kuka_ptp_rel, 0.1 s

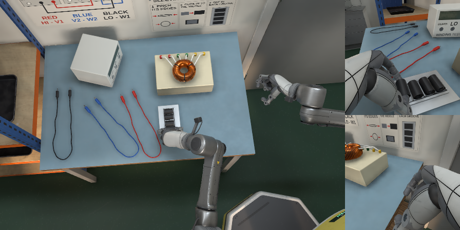R joints 17 45 -36 119 17 -60 89, 620 -203 85, 20 54 -82, 94 -35 0, 28, tips 15 20 122, 16 81 124, 7 47 80, -11 44 71. L joints 27 17 -37 90 -14 -83 114, 715 177 28, 45 -24 -86, -48 -88 0, 12, tips 16 -30 122, 18 -71 124, 7 -47 78, -11 -43 70. Torso joints 751. Base. Camera 395 354 1382, 26 -15 -95, -56 -83 -2

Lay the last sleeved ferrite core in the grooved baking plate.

R: GRIP(27.6)
L: PTP_REL {A1 -0.08, A2 -0.16, A3 -0.14, A4 -0.69, A5 -0.22, A6 0.60, A7 0.30}
L: GRIP(11.0)
